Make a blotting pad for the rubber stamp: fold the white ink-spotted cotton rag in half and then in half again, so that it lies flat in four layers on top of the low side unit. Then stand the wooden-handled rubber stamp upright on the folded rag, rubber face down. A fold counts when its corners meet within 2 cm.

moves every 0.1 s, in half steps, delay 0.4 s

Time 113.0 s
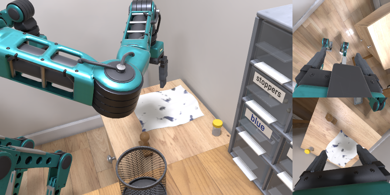C538 R492614416500600500409500541094e481567343 L398617445500600500591500459094e332591460

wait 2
R497506505
R494514511501500503500e501502507
R489520517500502504500e503500513
R486526522502502505500e502504517
R483534529e502506521
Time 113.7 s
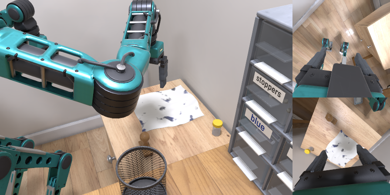C538 R492614416500600500409500541094e481567343 L398617445500600500591500459094e332591460

R479538532502502505500e502504526
R477540535502502505500e502504530
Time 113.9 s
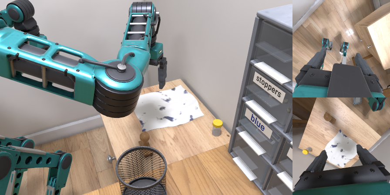C538 R492615417499600500409499541094e481567344 L398617445500600500591500459094e332591460

R477542535e503500533
R478542538501502503500e504498536
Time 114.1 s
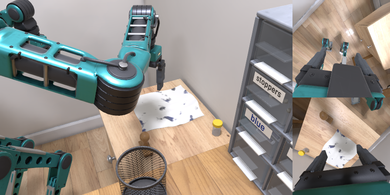C538 R490618419497600500409497542094e481568346 L398617445500600500591500459094e332591460

R482540536e505494539
R485538533500502500500e504492536
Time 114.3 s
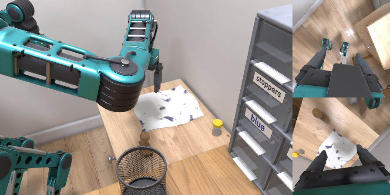C538 R487624424495600501410495543094e481568349 L398617445500600500591500459094e332591460

R490534528499502497500e503490533
R493530526500500496500e503488533
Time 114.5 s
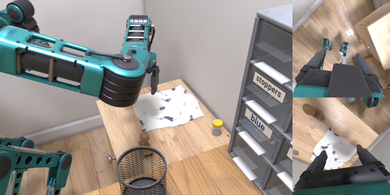C538 R485628428494600501410494543094e482569353 L398617445500600500591500459094e332591460

R501526521500500496500e502488530
R502522517498502495500e501490525
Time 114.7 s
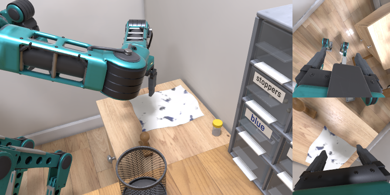C538 R483633432493600501410493544094e482568357 L398617445500600500591500459094e332591460

R504516513499502493500e501488523
R506510510e502486517
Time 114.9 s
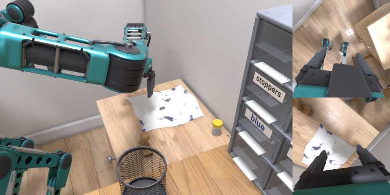C538 R482636434494600501411494544094e482567361 L398617445500600500591500459094e332591460

R505506507501500498500e502492510
R503504504501500498500e500498504
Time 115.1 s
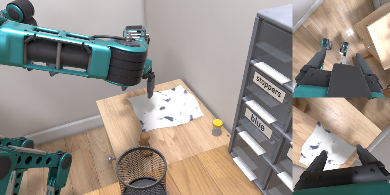C538 R482639437496600500410497544094e483566365 L398617445500600500591500459094e332591460

R502502501
hold
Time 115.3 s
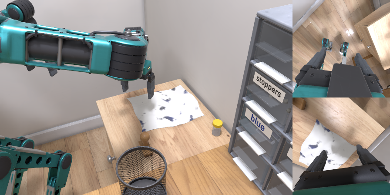C538 R482641438499600500411499545094e483565368 L398617445500600500591500459094e332591460

hold
hold
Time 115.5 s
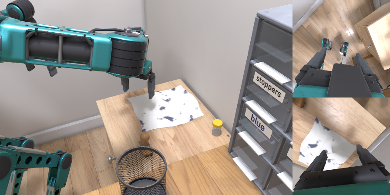C538 R483642439499600500411499545094e483564369 L398617445500600500591500459094e332591460

R500508500500500500485
R500514500498500499470
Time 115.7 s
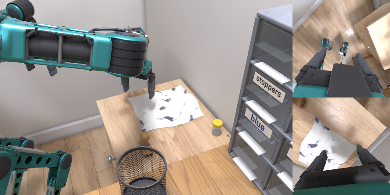C538 R483642439500600500411500545094e483564369 L398617445500600500591500459094e332591460

R498518499
R498518499500500500466
R500518500
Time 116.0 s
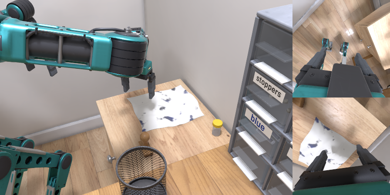C538 R483642439500600500411500545094e483564369 L398617445500600500591500459094e332591460

R500520500500500500469
R500526500
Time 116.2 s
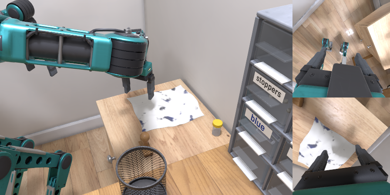C538 R483643439500600500411500545083e483564370 L398617445500600500591500459094e332591460

R500532500500500500483
R500538500
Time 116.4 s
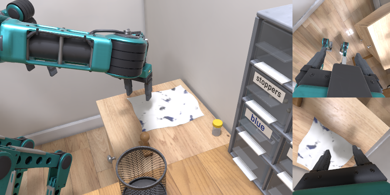C538 R483645439500600499411500545069e482565370 L398617445500600500591500459094e332591460

R500542500
R501538498
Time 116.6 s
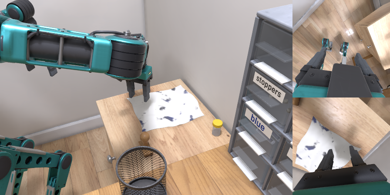C538 R483647439500600500411500545051e482566371 L398617445500600500591500459094e332591460

R500530500
R500516500
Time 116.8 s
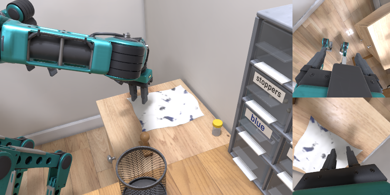C538 R483651439500600499411500545030e481568371 L398617445500600500591500459094e332591460

hold
hold
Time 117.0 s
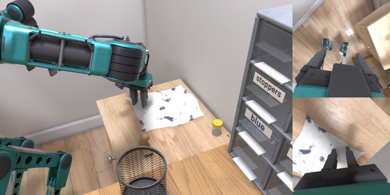C538 R483656439500600499411500545030e480570372 L398617445500600500591500459094e332591460

R483506498
R465504498
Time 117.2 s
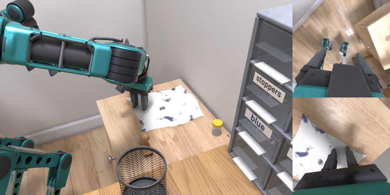C538 R483659439500600500411500545030e480571373 L398617445500600500591500459094e332591460

R459504497
R459504497
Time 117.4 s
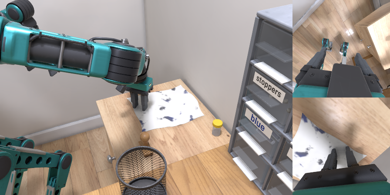C538 R483659439500600500411500545030e479571373 L398617445500600500591500459094e332591460

R457504496e500498504
R461502498
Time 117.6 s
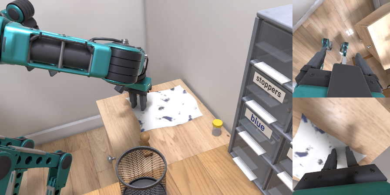C538 R481659439500600500411500545030e480571373 L398617445500600500591500459094e332591460

R476496499
R489490499
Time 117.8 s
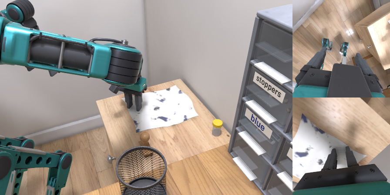C538 R476659439500600500411500545030e479572373 L398617445500600500591500459094e332591460

R498490499
hold
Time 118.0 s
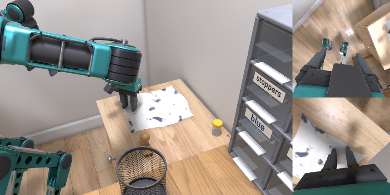C538 R472659439500600500411500545030e480571373 L398617445500600500591500459094e332591460

hold
hold
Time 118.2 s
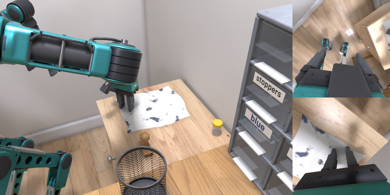C538 R470658439500600500411500545030e480571373 L398617445500600500591500459094e332591460

R524472497503500499500
R551448493505500498500
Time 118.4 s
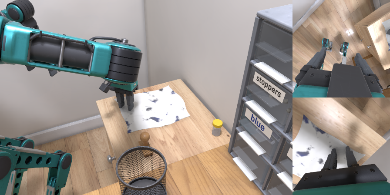C538 R470657439500600500411500545030e480571373 L398617445500600500591500459094e332591460

R569446488508500497500
R576458488510500498500
R583470487510500498500
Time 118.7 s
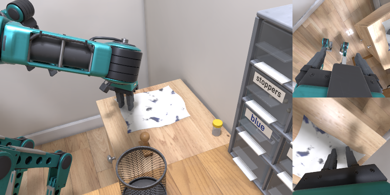C538 R470657438500600500411500545030e480571373 L398617445500600500591500459094e332591460

R591478486511500497500
R591484484511500497500
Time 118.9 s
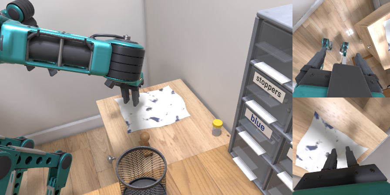C538 R475651438501600502411500545030e482568369 L398617445500600500591500459094e332591460

R589486485511500497500
R583490487511500497500
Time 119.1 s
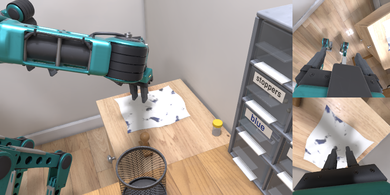C538 R486646436502600507411498545030e483565365 L398617445500600500591500459094e332591460

R582492486509500496500
R577494486508500497500
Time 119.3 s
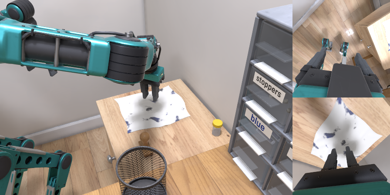C538 R496644434503599511411498545030e484563361 L398617445500600500591500459094e332591460

R571496489508500497500e500496504
R566498489508500497500
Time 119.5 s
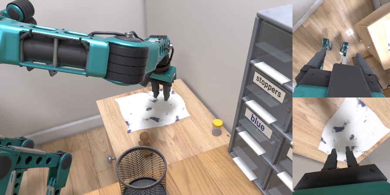C538 R506642433504599515411497545030e484562359 L398617445500600500591500459094e332591460

R558498492508500497500
R533500492
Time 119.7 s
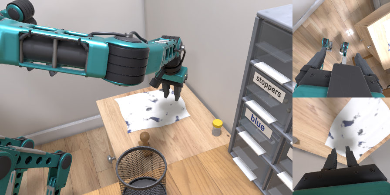C538 R515641431505598518411496545030e484561358 L398617445500600500591500459094e332591460

R510500498
hold
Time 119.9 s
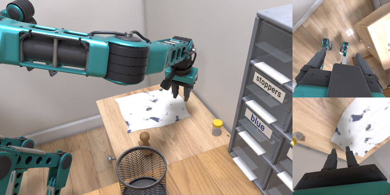C538 R523641430506598521410496544030e484561359 L398617445500600500591500459094e332591460

hold
R497520494
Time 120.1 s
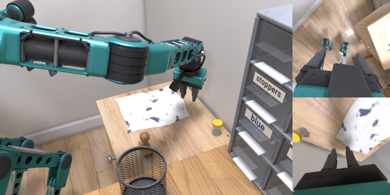C538 R529641429506597524410495544030e484562360 L398617445500600500591500459094e332591460

R495538488
R495544488
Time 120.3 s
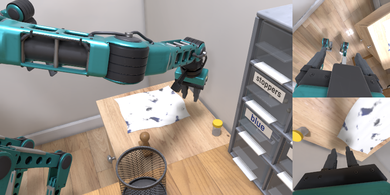C538 R529641429506597524410495544030e484562361 L398617445500600500591500459094e332591460

R496544491
R497544494
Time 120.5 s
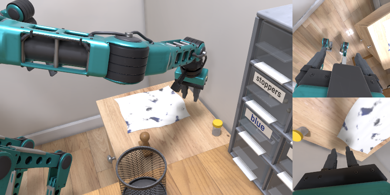C538 R529641429506597524410495544030e484562361 L398617445500600500591500459094e332591460

R499544497
R498536499
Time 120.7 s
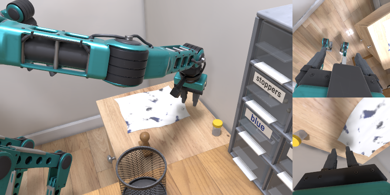C538 R528645428506597524410495544030e484564361 L398617445500600500591500459094e332591460

R498528499
R501516498
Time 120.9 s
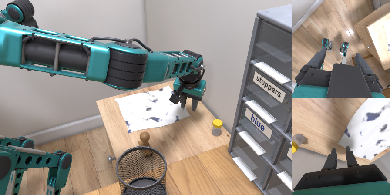C538 R528650427506597524410495544030e483566361 L398617445500600500591500459094e332591460

hold
hold
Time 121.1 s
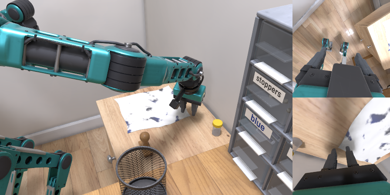C538 R528656426506597524410495544030e482568363 L398617445500600500591500459094e332591460

R496504503500498500493
R494506503
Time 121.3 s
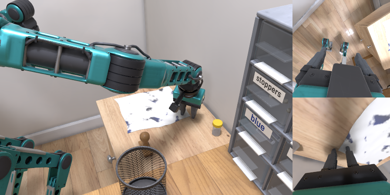C538 R527658426506597524411495544029e481570364 L398617445500600500591500459094e332591460

R491506504
R487504507501500503494
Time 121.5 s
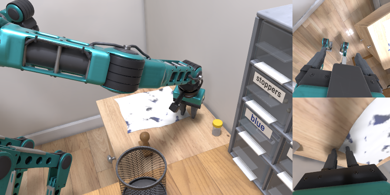C538 R528658426507597524411495545029e481570364 L398617445500600500591500459094e332591460

R487504507
R490504506500500500494
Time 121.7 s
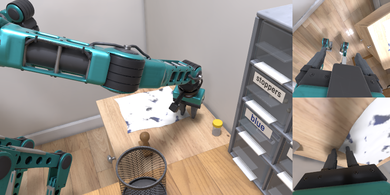C538 R528658426507597523410496544026e481570364 L398617445500600500591500459094e332591460

R488504505
R491504504500500500497
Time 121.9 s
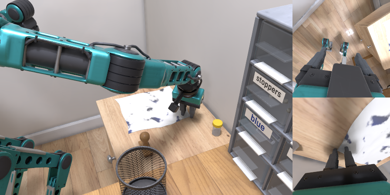C538 R527658426507597523410496544023e481570364 L398617445500600500591500459094e332591460

hold
R497506501500500500497
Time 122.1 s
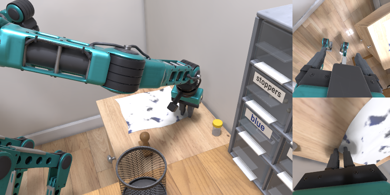C538 R526658427506597524410495544014e481570364 L398617445500600500591500459094e332591460

hold
hold
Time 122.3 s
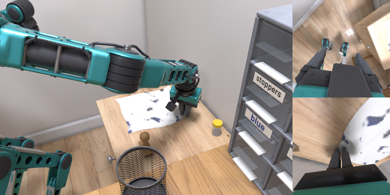C538 R525658428507597524410495544008e481570363 L398617445500600500591500459094e332591460

hold
R484492505496496498497
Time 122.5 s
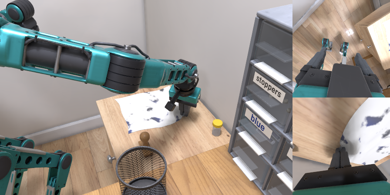C538 R524658428507597524410495544003e481570363 L398617445500600500591500459094e332591460

R465478511493490496500
R451470517490486493500e508474488
R435476521488482492504e508476497
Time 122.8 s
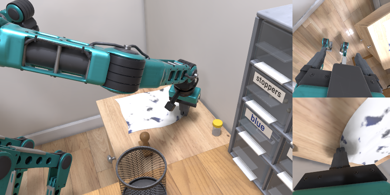C538 R524658428507597524410495544002e481570363 L398617445500600500591500459094e332591460

R426486525488480492500
R419494526489476494500
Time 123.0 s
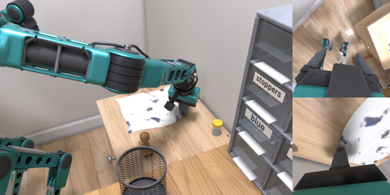C538 R523658428507597523410496543002e482569363 L398617445500600500591500459094e332591460

R413498525489472499500
R410500521490470502500
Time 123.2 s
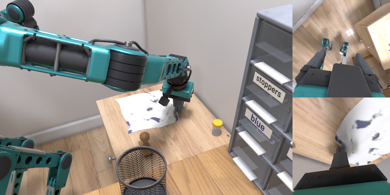C538 R517654430508598520408500538002e483566361 L398617445500600500591500459094e332591460

R414500514492468503500
R418500507491468504500
